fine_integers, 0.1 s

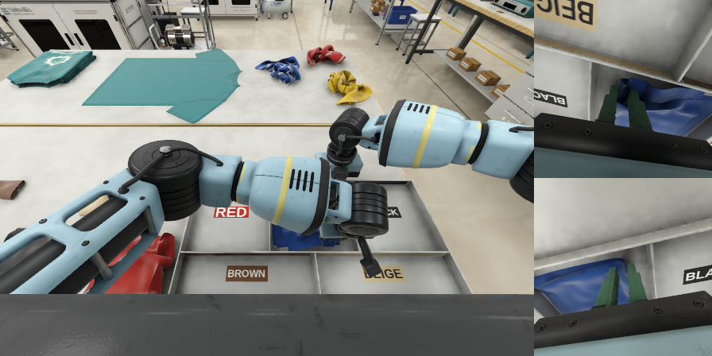R 513 -182 859, -9 0 -100, -1 -100 0, 15. L 368 -175 860, 19 -9 -98, 0 100 -9, 17. Base. Head 0 52. Camera 161 0 1361, 62 0 -79, 0 -100 0
51284,-18179,85911,-31369,80,1336,1494,36849,-17530,85956,-58,29462,-1302,1746,0,0,0,3,9080

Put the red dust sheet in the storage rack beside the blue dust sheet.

51685,-18079,89811,-31374,95,1349,1794,36349,-17530,89756,-72,29464,-1305,846,3,-1,1,-9,9071
